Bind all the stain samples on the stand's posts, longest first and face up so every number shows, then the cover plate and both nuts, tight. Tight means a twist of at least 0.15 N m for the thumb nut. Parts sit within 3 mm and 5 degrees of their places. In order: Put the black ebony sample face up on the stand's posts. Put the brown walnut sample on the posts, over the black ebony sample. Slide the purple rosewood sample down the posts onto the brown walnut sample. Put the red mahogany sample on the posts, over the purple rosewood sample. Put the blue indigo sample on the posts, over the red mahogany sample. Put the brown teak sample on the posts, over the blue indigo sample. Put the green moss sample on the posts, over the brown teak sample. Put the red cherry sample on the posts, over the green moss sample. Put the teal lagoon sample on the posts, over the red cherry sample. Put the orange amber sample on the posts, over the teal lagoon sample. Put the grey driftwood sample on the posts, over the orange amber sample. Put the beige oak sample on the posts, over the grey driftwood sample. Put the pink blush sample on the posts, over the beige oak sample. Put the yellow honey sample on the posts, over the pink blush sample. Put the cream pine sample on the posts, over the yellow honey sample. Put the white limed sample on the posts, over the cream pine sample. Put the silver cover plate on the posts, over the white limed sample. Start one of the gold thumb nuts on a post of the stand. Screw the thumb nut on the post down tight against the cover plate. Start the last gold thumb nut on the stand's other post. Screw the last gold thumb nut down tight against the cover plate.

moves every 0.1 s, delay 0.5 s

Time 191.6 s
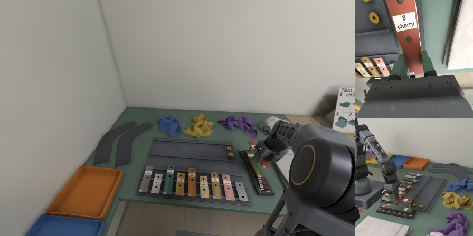C536 R599632348500599513600500498035e559546276

R500505500
R500504500
R500503500
hold
hold
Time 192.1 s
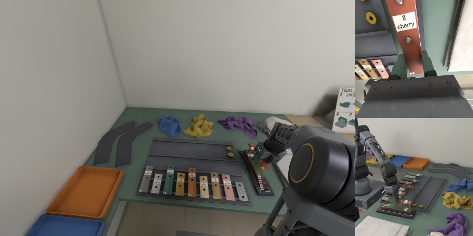C536 R599636348500599513600500498035e559546277

hold
R500502500
R500504500
R499503500
hold
R498502499
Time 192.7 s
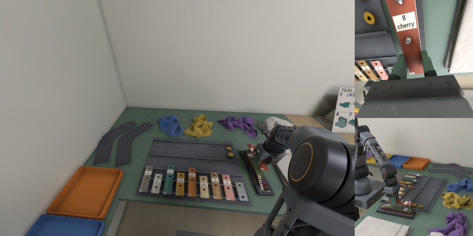C536 R599637348500599513600500498035e560547278

hold
hold
hold
R500500500
hold
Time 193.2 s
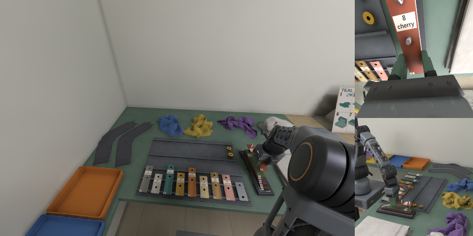C536 R599638348500599513600500498035e560547278

R500501500
R500501501
hold
R500501501
R500501500
R500502499
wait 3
